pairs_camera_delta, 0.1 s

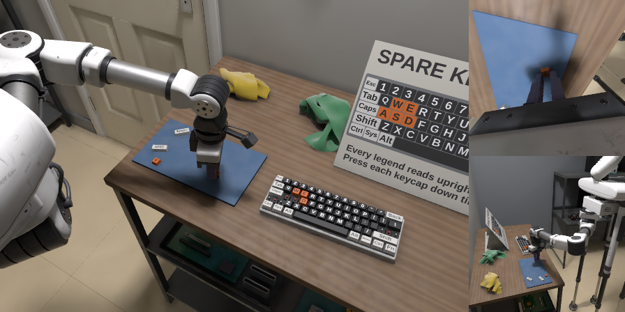R -51 33 912, -2 65 76, -10 76 -65, 15. Base. Camera 1571, -5 -66 -75

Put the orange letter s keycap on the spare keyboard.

position x=+22 y=-5 z=-19 rotation rx=+0.7 ry=+10.4 rz=+12.3 grip=-2 | base forward=+0 left=+0 turn_left=+0.0
